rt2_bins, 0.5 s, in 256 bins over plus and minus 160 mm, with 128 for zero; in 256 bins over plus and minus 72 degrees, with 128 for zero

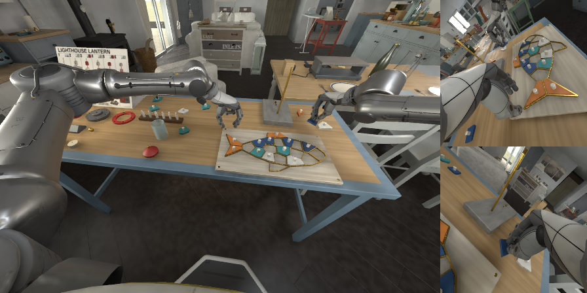R 723 -339 73, 13 5 -99, 96 25 14, 2, tips 17 40 134, 26 57 135, 7 60 135, -11 47 60. L 636 35 64, 0 -4 -100, -32 95 -4, 35, tips 14 -25 134, 25 -76 135, 7 -77 136, -11 -43 71. Base. Head 7 45. Camera 136 9 441, 69 9 -71, 13 -99 0

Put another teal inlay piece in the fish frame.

0 54 178 126 126 122 164 255 127 128 128 128 128 128 128 128 128 128 128 128 137 222 128 128 126 185 168 128 128 128 128 128 128 128 128 128 128 128 128 128 128 128 128 128
